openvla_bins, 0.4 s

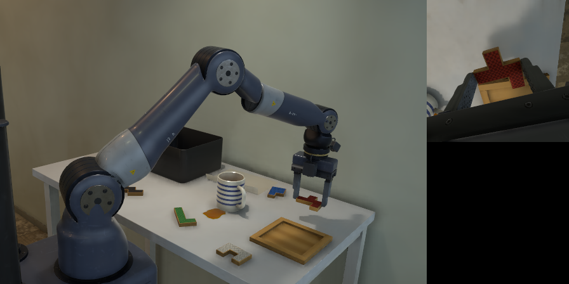R 267 154 1136, -5 96 29, 84 20 -51, 71. Base. Camera 534, 5 -96 -29

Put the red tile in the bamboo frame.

122 134 112 125 181 144 157 128 128 128
